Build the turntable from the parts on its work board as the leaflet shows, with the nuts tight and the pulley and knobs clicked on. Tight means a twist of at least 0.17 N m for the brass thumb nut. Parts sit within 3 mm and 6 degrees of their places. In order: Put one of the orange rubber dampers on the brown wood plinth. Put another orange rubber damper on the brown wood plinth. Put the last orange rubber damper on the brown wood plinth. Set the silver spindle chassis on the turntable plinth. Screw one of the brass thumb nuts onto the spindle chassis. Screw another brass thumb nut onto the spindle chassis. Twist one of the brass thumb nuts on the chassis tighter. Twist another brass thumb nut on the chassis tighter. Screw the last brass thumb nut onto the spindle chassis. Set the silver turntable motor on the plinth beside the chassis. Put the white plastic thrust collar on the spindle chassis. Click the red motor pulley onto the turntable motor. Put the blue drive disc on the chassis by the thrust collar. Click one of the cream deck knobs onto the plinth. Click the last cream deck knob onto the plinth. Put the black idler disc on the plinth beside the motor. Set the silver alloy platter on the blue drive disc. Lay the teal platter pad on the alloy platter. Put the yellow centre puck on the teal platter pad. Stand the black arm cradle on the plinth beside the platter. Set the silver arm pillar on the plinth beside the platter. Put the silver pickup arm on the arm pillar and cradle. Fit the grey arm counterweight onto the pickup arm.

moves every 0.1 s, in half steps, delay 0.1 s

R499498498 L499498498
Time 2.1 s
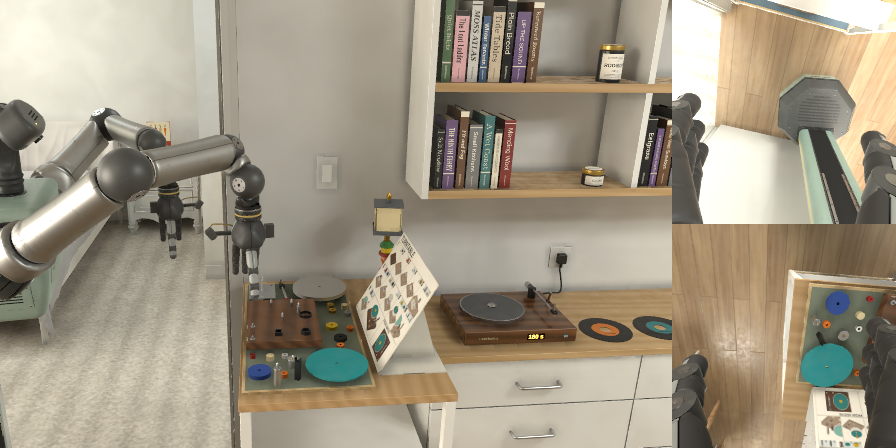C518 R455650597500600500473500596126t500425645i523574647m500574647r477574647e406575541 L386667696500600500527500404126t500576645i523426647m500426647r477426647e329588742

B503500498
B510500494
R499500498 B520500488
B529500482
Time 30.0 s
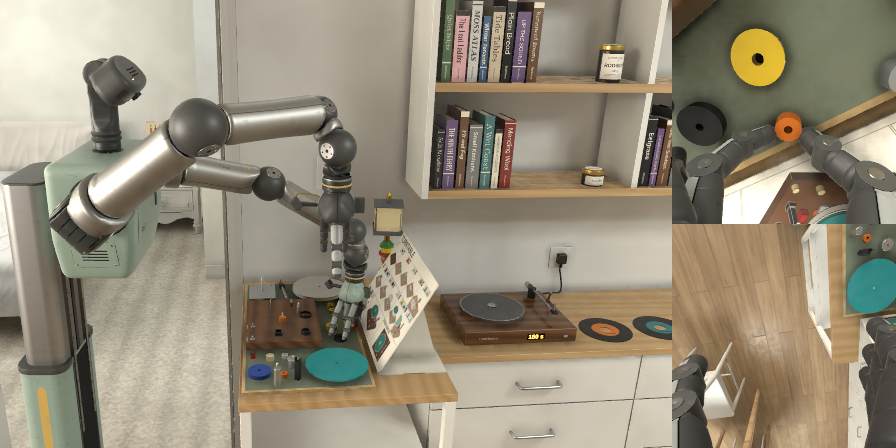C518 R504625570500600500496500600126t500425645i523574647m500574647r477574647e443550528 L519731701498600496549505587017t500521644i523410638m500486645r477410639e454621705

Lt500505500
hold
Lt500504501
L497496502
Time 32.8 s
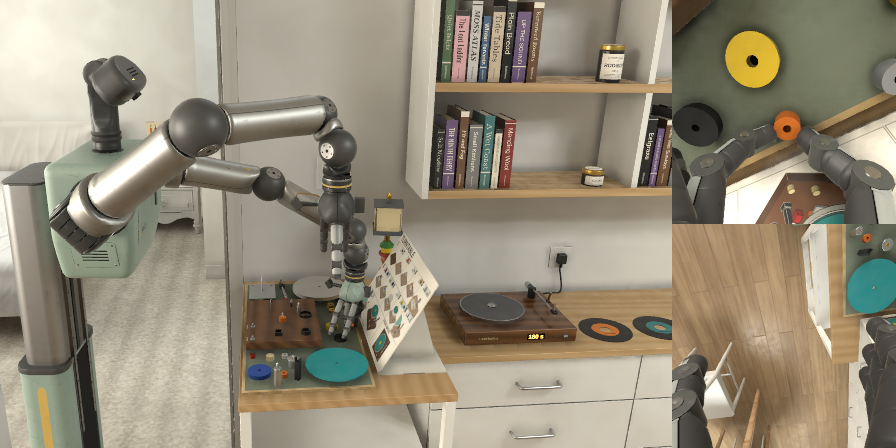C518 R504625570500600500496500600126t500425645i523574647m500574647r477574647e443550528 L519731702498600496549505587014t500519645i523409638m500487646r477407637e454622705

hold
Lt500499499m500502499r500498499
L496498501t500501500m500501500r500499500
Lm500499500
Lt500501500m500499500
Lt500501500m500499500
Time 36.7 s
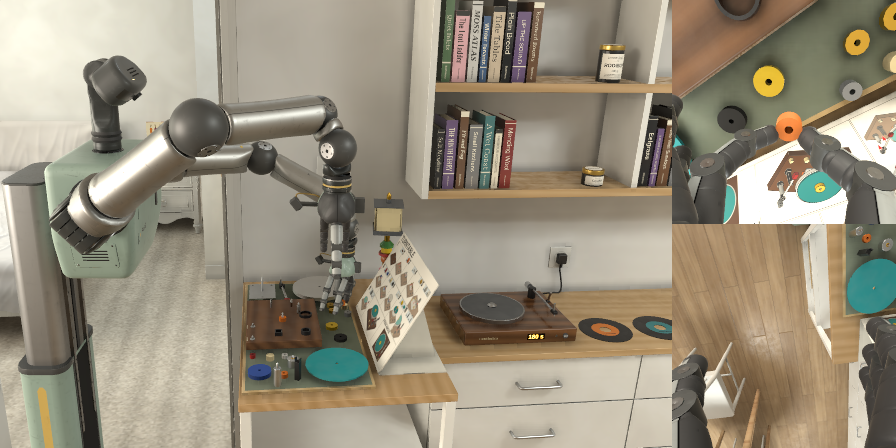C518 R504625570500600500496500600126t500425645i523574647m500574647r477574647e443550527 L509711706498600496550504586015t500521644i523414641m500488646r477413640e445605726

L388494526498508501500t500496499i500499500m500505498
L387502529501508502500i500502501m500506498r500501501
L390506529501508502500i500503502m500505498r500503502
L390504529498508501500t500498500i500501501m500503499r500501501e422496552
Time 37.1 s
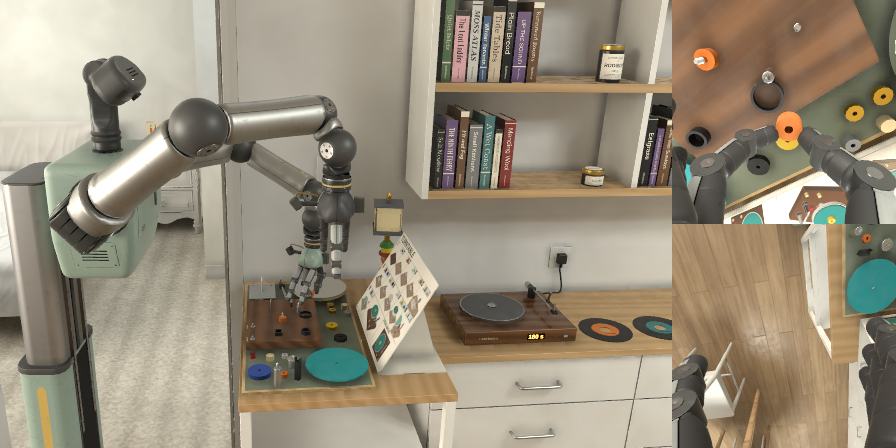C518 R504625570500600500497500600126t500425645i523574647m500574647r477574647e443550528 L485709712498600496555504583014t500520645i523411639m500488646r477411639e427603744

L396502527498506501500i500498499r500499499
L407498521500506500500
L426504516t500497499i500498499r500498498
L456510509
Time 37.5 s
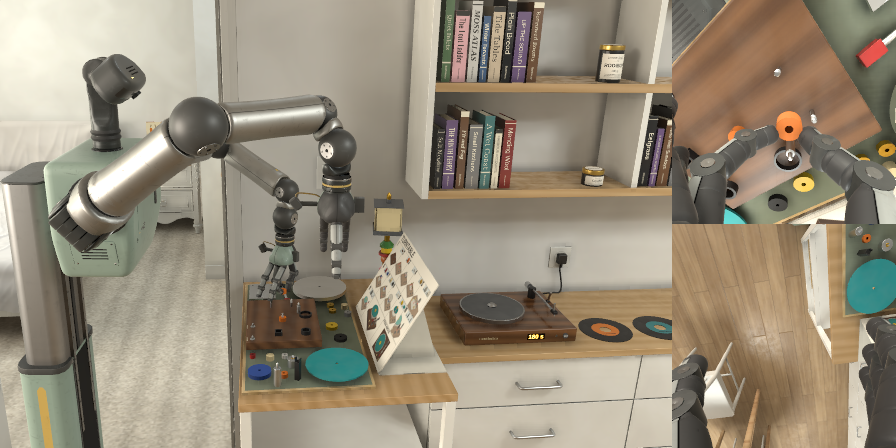C518 R504625570500600500496500600126t500425645i523574647m500574647r477574647e443549527 L463710718498600496559504580014t500521645i523411640m500488646r477412640e409603755

L478514505
hold
hold
hold
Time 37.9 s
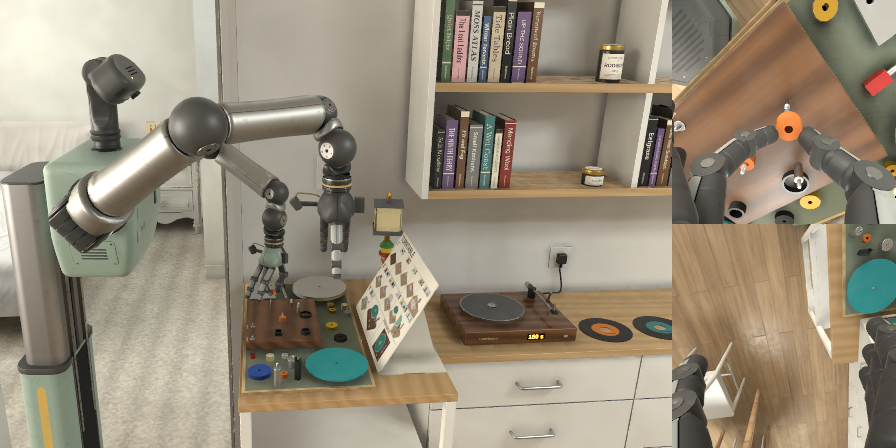C518 R504625570500600500497500600126t500425645i523574647m500574647r477574647e443550528 L457712720498600496560505580014t500520645i523410639m500488646r477410638e404604756

hold
hold
hold
hold
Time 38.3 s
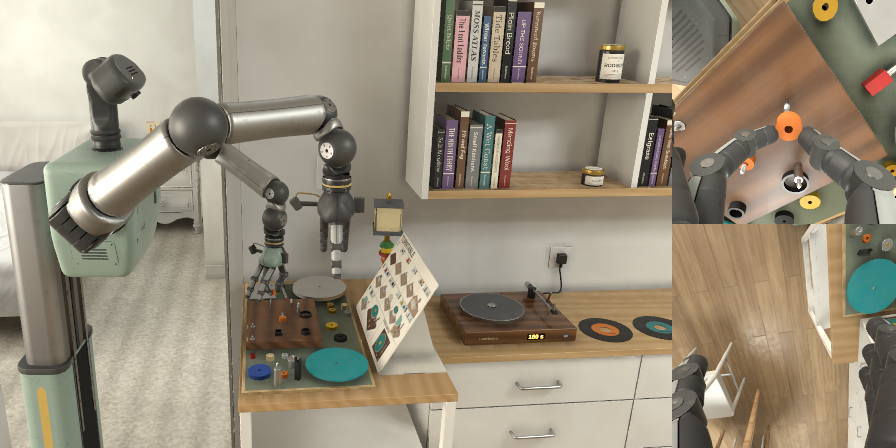C518 R504625570500600500496500600126t500425645i523574647m500574647r477574647e443549528 L457712720497600496560505580014t500520645i523410639m500488646r477410638e404604757

L500498497
hold
L499498498
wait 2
L494506499501500502500
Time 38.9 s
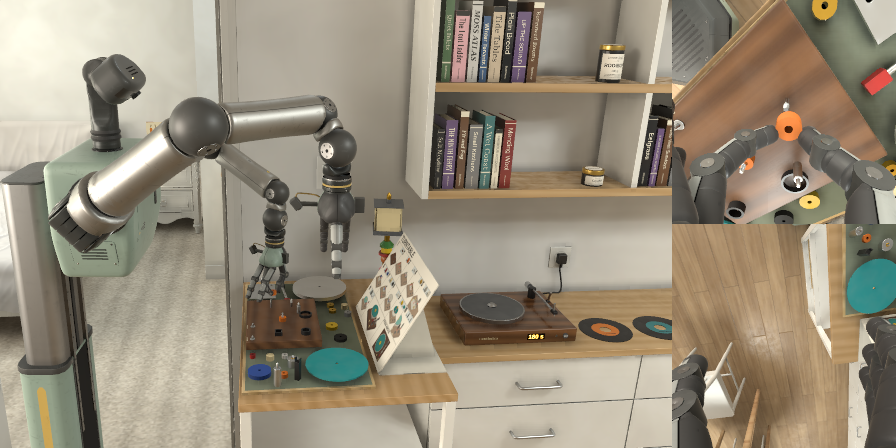C518 R504625570500600500496500600126t500425645i523574647m500574647r477574647e443549528 L457712720497600496560505580014t500520645i523410639m500488646r477410638e404604756

L492512499
L490514497501500502500
L492512496501500502500
L495508497
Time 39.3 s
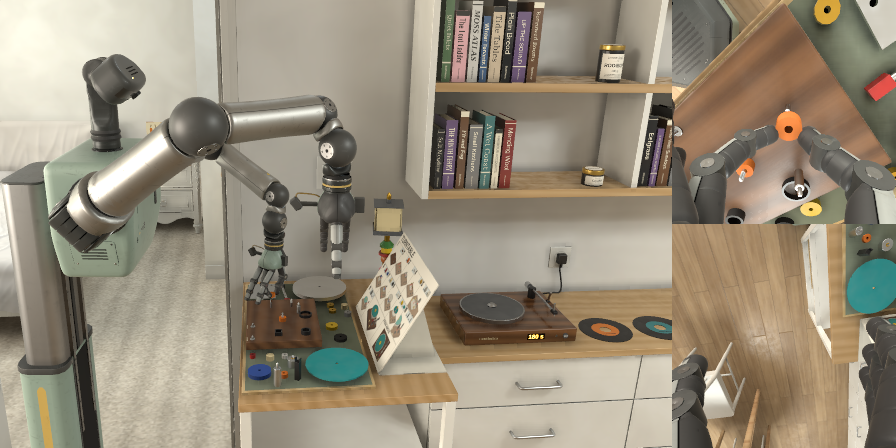C518 R504625570500600500496500600126t500425645i523574647m500574647r477574647e443549528 L456714720496600497560505580014t500520645i523410639m500488646r477410638e405604756

L495504497503500500500
L495502497
L498502497
L499502498
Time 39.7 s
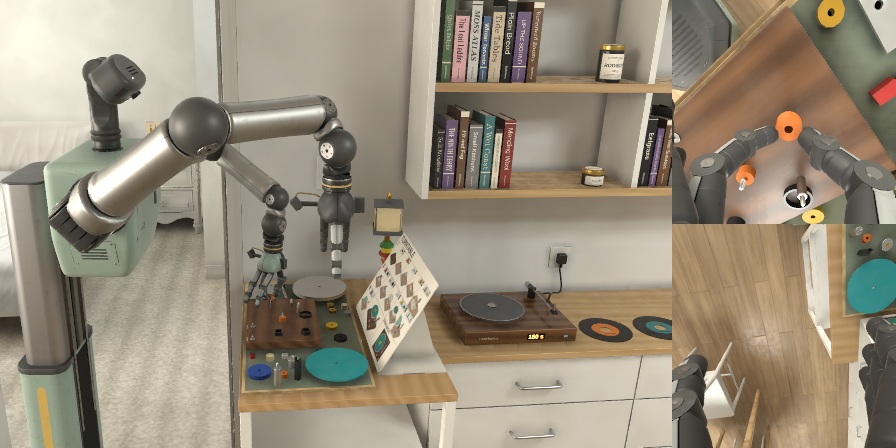C518 R504625570500600500496500600126t500425645i523574647m500574647r477574647e443549528 L455716720496600498560504580014t500520645i523410639m500488646r477410638e406605756

L499502498
L498502497i500499499m500504498r500499500
L498502497
L498502497
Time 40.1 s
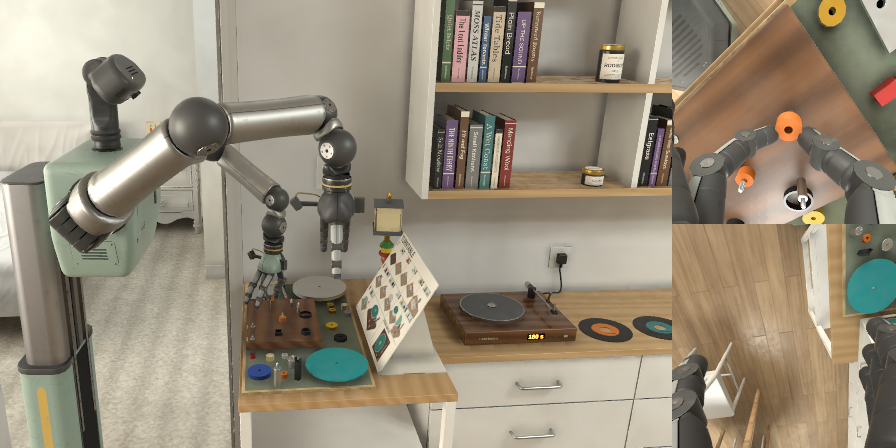C518 R504625570500600500496500600126t500425645i523574647m500574647r477574647e443549528 L455717720496600498560504580014t500520645i523410639m500488646r477410638e406605755

L498504497
Lt500496499i500501501m500505499r500501501
Li500503502m500505499r500503502
Lt500496499i500504503m500506499r500504502
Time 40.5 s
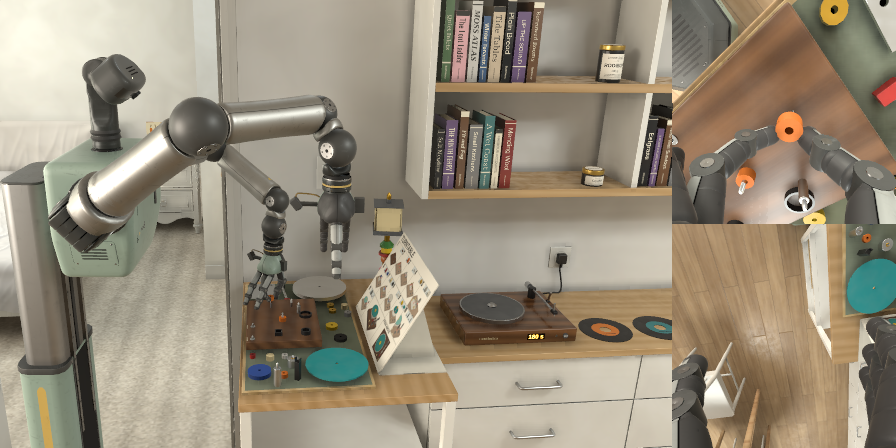C518 R504625570500600500496500600126t500425645i523574647m500574647r477574647e443549528 L455717719496600498560504580013t500520644i523409638m500489645r477409638e407605755

L497500500t500495499i500504502m500506498r500504502
Li500503502r500505502
L497496500i500502501r500504502
L497494500t500496499i500503501m500506498
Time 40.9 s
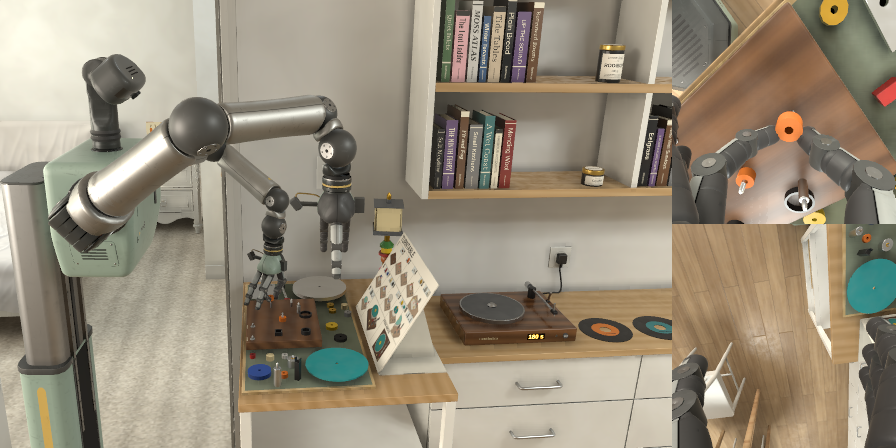C518 R504625570500600500496500600126t500425645i523574647m500574647r477574647e443549528 L455717719496600498560504580012t500520645i523414641m500489645r477414641e407605755

L497494500
L499492498t500497499i500501500m500504499r500499500
Lt500498499i500497498m500503499r500496498
Li500495497r500495498
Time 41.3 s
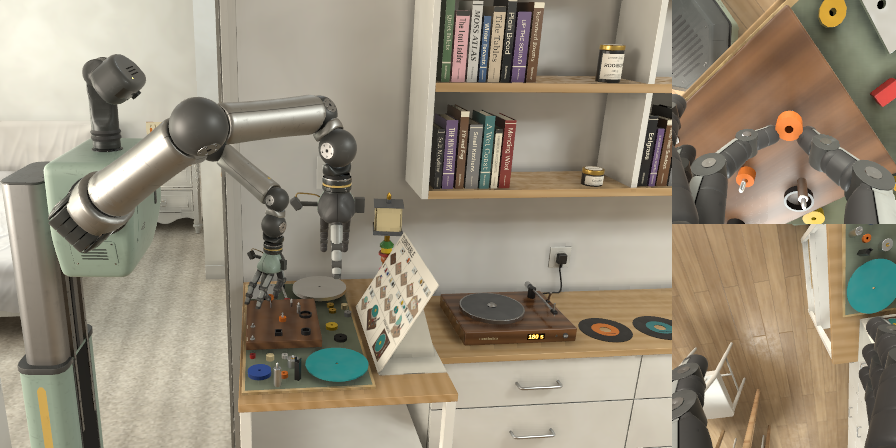C518 R504625570500600500496500600126t500425645i523574647m500574647r477574647e443549528 L455717720496600498560504580013t500520645i523417642m500489646r477417642e406605756

Li500495497r500495497
Li500496498
L499498498498500501500
L499498498494500502500
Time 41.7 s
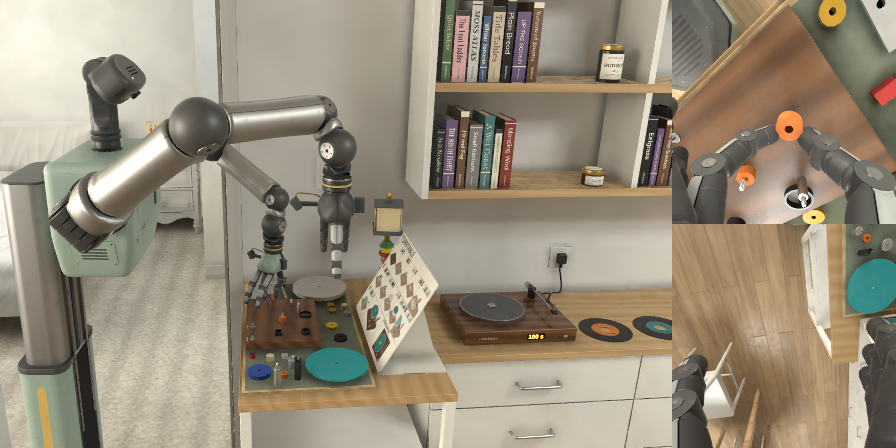C518 R504625570500600500496500600126t500425645i523574647m500574647r477574647e443549528 L455716720496600498560504580013t500520645i523412639m500489646r477411639e406605756

L500498497490500500500
L499500498
hold
L499500498
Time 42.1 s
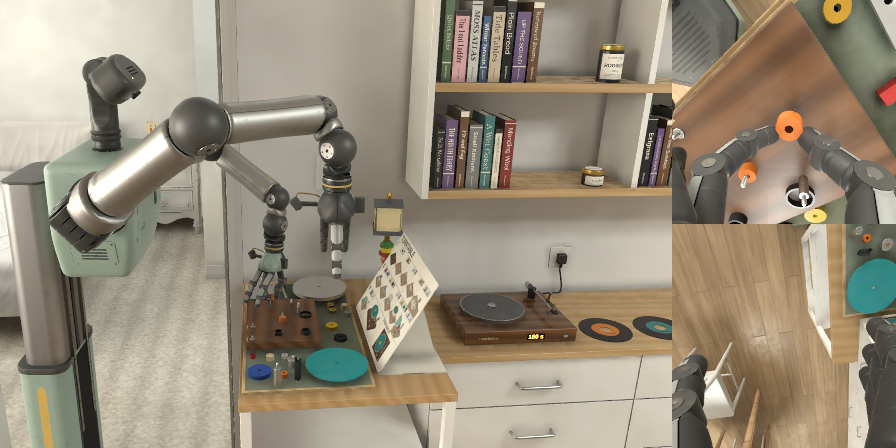C518 R504625570500600500496500600126t500425645i523574647m500574647r477574647e443549528 L455717719495600493559509580013t500520645i523410639m500489646r477410639e405605756

L499502498
L498502497
L498502497
L496502498
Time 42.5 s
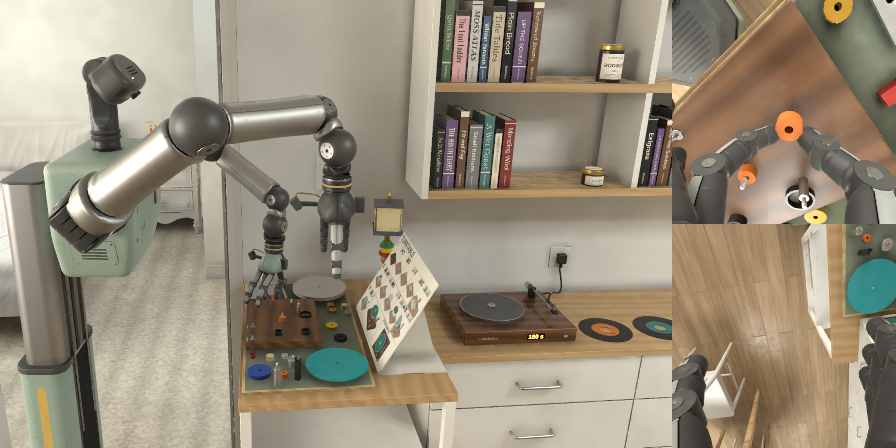C518 R504625570500600500496500600126t500425645i523574647m500574647r477574647e443549528 L455717719495600493559509580013t500520645i523410639m500489646r477410639e405605756

L497504500
hold
hold
Lt500498500m500504499
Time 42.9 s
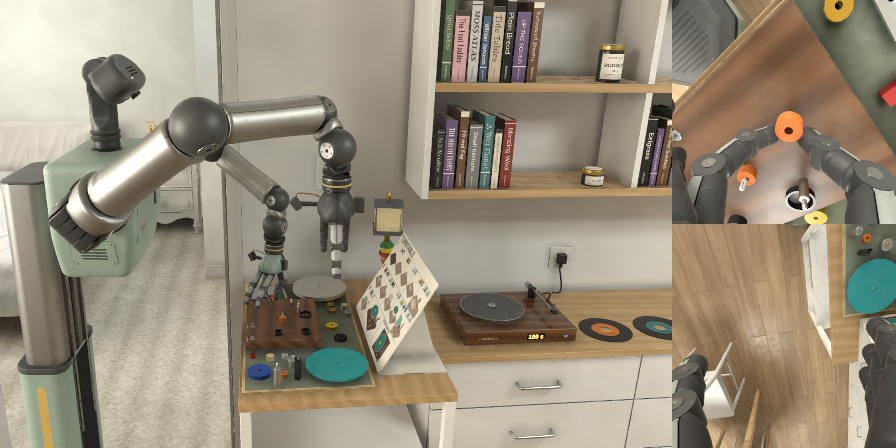C518 R504625570500600500496500600126t500425645i523574647m500574647r477574647e443549528 L455718719495600493560509580013t500520644i523410639m500489646r477410639e405606756

Lr500499500
Lt500497500m500506498r500501500
L497496500t500496499i500502501r500503502
L497494500i500504503m500507497r500504502
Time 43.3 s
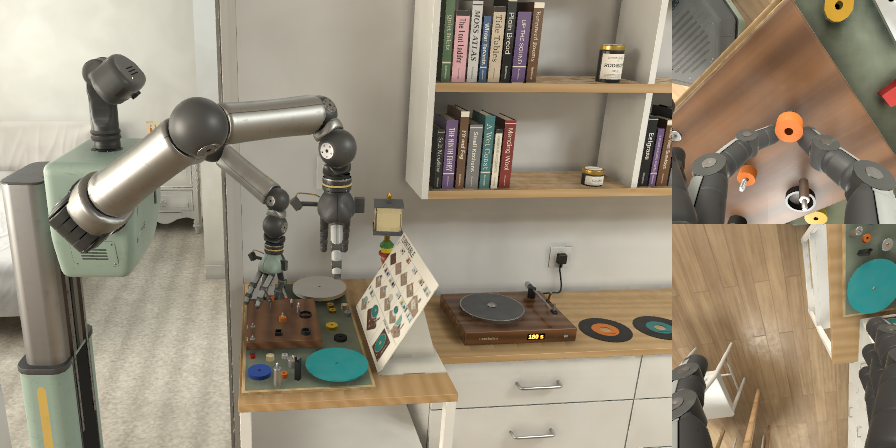C518 R504625570500600500496500600126t500425645i523574647m500574647r477574647e443549528 L456718719495600493560509580012t500520645i523410639m500490646r477410639e405606756

L497492500i500505503m500506498r500504502
L499492498t500498500i500502501m500504499r500501501
Li500498499r500498499
L498496497i500496498r500497498
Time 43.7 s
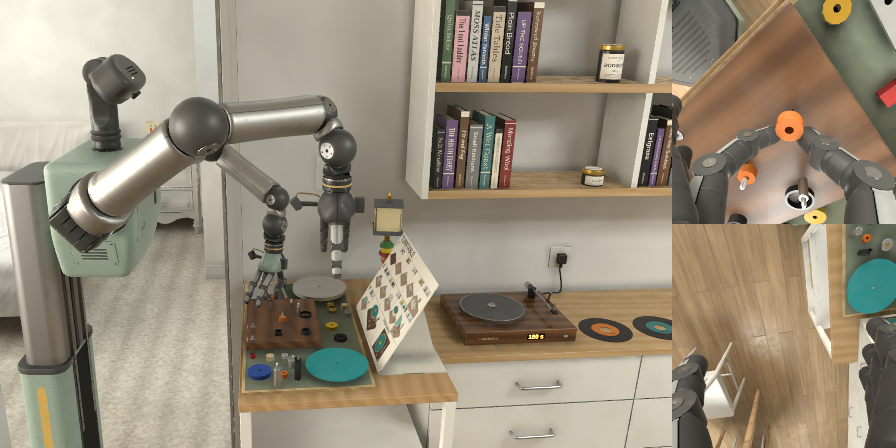C518 R504625570500600500496500600126t500425645i523574647m500574647r477574647e443549528 L455717720495600493559509580012t500520645i523415641m500490646r477414641e405605756

Lt500496499i500496498r500497498
hold
L499498498499500498500
L500498497498500491500
